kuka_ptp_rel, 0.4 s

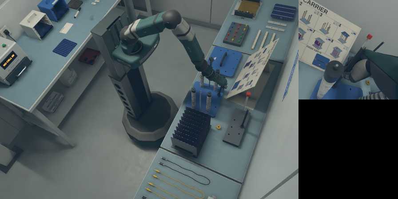R joints -13 51 108 -19 23, 618 154 164, 3 24 -97, 100 -9 0, 5, tips 16 37 124, 24 57 125, 7 55 125. Torso joints 814. Base. Camera 945 -739 1564, -41 34 -85, 80 57 -16

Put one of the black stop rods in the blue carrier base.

PTP_REL {A1 0.22, A2 0.76, A3 -1.15, A4 0.38, A5 -0.17}
GRIP(0.0)
